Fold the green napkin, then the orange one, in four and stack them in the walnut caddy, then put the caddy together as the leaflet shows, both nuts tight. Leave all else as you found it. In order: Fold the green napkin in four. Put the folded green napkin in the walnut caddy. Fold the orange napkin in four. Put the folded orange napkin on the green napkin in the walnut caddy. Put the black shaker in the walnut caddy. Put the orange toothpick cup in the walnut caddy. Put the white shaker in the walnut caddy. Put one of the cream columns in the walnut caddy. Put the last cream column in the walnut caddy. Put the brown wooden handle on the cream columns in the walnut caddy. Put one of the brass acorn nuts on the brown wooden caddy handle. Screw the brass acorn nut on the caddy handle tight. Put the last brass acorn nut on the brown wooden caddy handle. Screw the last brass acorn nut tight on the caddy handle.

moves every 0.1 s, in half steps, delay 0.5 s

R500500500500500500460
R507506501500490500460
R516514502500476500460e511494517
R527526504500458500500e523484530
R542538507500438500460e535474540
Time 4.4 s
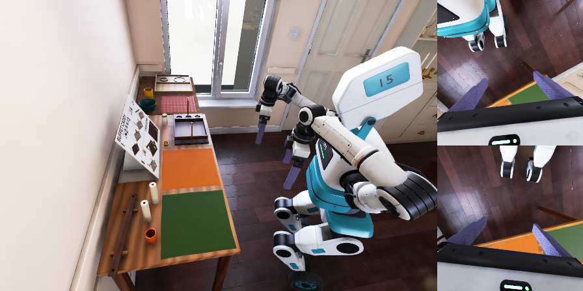C540 R564651458500600500477500403128e603617513 L579645387500600500476500403128e610584319

R551548508500426500467e541472544
R555550508499418498500e538484541
R557550507499418498500e523510536
R552546507499424498500e513528532
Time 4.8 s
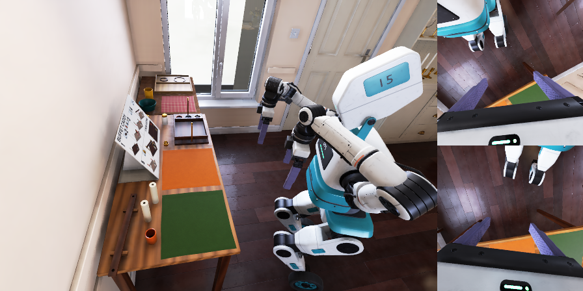C540 R567654458500600500489500401099e604617515 L579645387500600500476500403128e610584319

R542538507500438500500
R530528505500456500500
R516516502501474497500
R507504501501490497500
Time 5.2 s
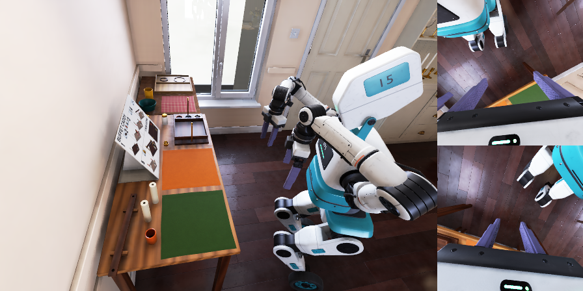C540 R576663459499600500538500407055e612612523 L579645387500600500476500403128e610584319

R502500499
hold
hold
hold
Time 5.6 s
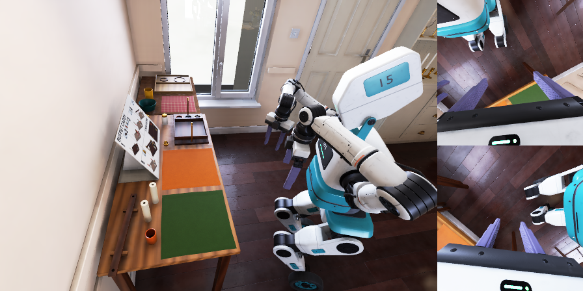C540 R586672461499600500577500437055e615618529 L579645387500600500476500403128e610584319

L499498496501498502500
L494496491501494502500
L490492485503490503500
L485488480504484505500
L483486474507480506500e523508478
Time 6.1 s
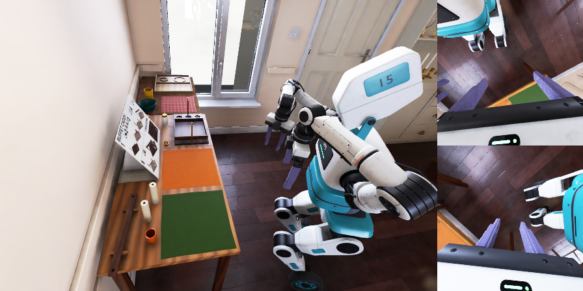C540 R587672461500600500579500438055e614618529 L579645387500600500476500403128e610584319

L480484471507478508500e528510474
L479482465509474507500e529514469
L479482459511472506500e529518465
L477482453512468508500e532524461
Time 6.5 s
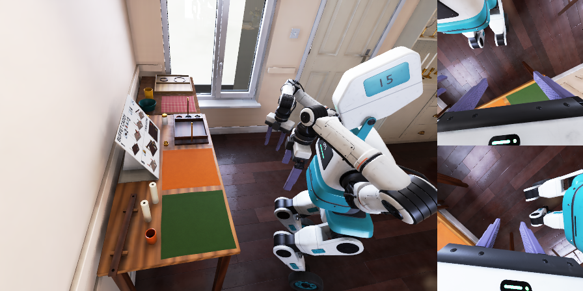C540 R587672461500600500579500438055e614618529 L577644385498600502482501402128e611585317

L475482450514466507500e532532461
L476484447516464507500e533538459
L478486446517462506500e532542457
L480490445521462504500e530548458
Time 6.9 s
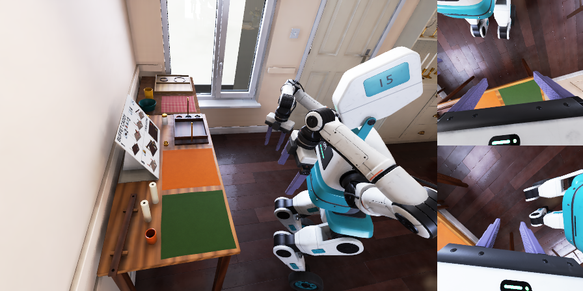C540 R587672461500600500579500438055e614618529 L573640378492599507500507400128e616587311

L480496445522462502500e527556459
L482500449524462501500e519562462
L482504455525464498500e512566465
L481510463526466496500e503568471
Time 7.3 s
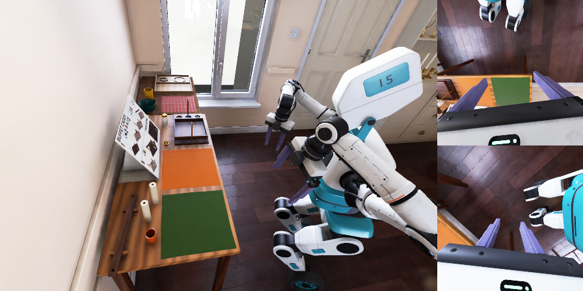C540 R587672461500600500579500438055e614618529 L568636367484597516525520405128e623594302

L477516470526468494500e497570475
L475518480527470493500e486572482
L474520493527474491500e478572487
L473522507526478490500e465570495
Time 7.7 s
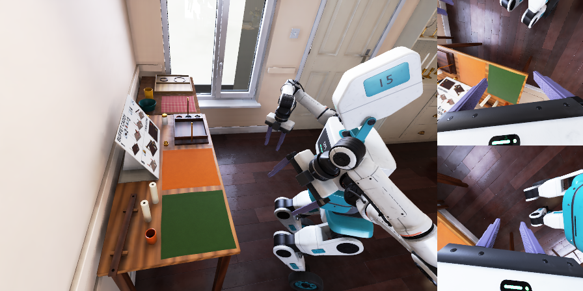C540 R587672461500600500579500438055e614618529 L564636355476593529550537422128e629607293

L471520518523482488500e457562500
L471518531521486487500e448554510
Re500500500 L470516544518488486500e438550516
L470510555514490488500e430542524
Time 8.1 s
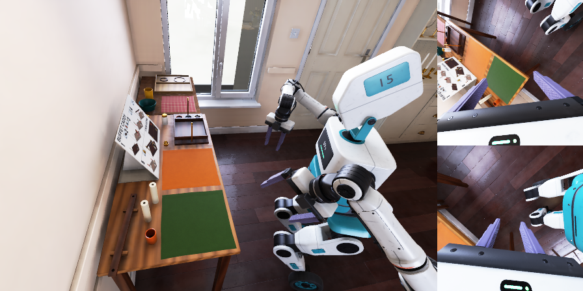C540 R587672461500600500579500438055e614618529 L559639350472586542568549445128e628623287

L472504565510494487500e424526531
L475508577506500487500e424512537
L478516584501506487500e425502543
L484526584497512486500e432496545
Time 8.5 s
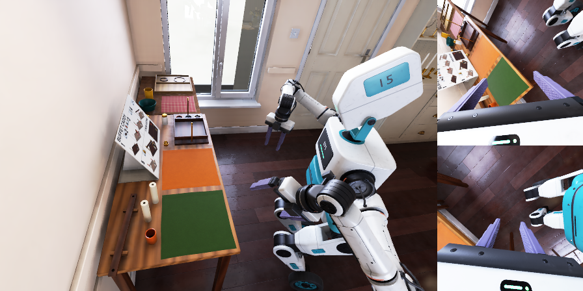C540 R587672461500600500579500438055e614618529 L552643355474580554579550464128e619637287

Re500500500 L491534579492514486500e442488543
Re500504500 L497540572488516487500e448482542
Re500504500 L499540567485516491500e453478543
L501538562484514491500e458472545
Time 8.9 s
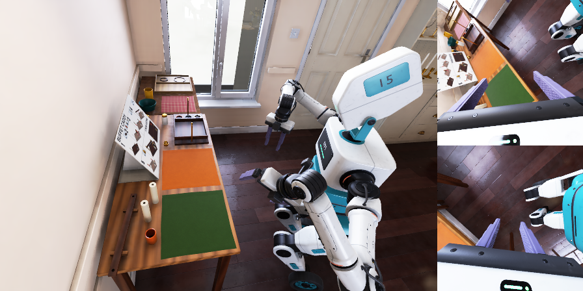C540 R587672461500600500579500438055e614618529 L546645370481579558584543469128e602644294

L503536555482512492500e460468546
L502534547481510495500e465466547
L500534539478508498500e470464544
L499532530478506500500e477462539
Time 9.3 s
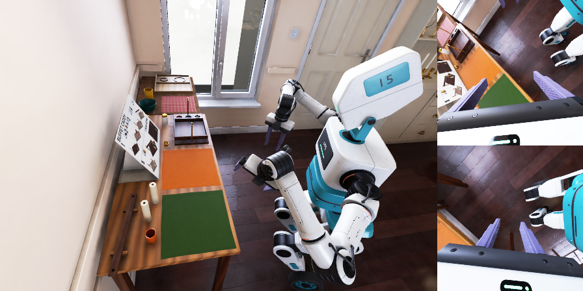C540 R587672461500600500579500438055e614618529 L545653387496585553584531456128e588641305

L498528522478506500500e483458537
L495526515479504502500e486458536
L494522511478504505500e488464535
L493518505480502504500e490468534
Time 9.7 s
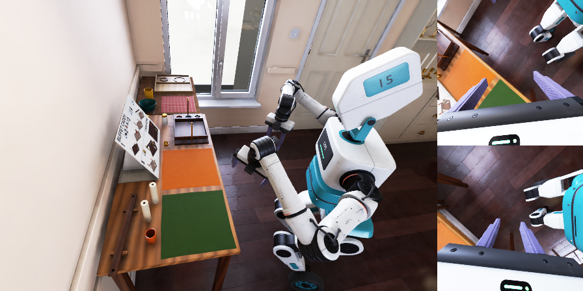C540 R587672461500600500579500438055e614619529 L545661399505592539581519445128e579635315

L492516501482500503500e494468528
L490514497483500505500e497470525
L490510496485500506500e498472522
L491508495487500505500e499478520
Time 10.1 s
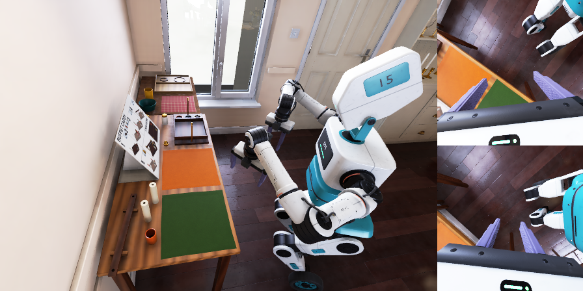C540 R587672461500600500579500438055e614618529 L544667403506597523579510439128e575626324

L491506495489498504500e500480517
L493504494491498504500e501484513
L497502497494500502500e499488509
L497502497496500501500
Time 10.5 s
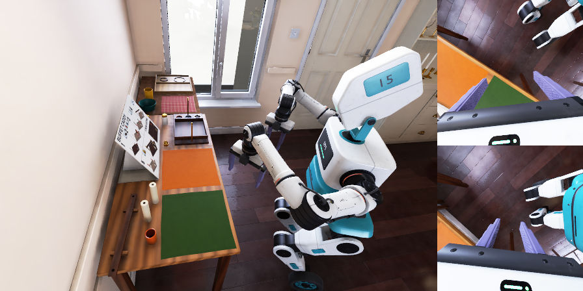C540 R587672461500600500579500438055e614618529 L542671403503600509578503438128e573619330

L497500499
hold
hold
hold
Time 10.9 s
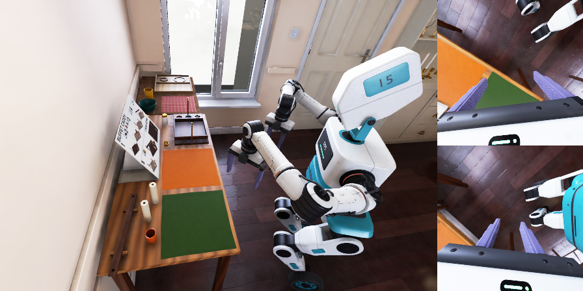C540 R587672461500600500579500438055e614619529 L541672402500600501579501439128e573615334

B503500501
B511500504
B522500508
B533500511
B542501514
B550501517
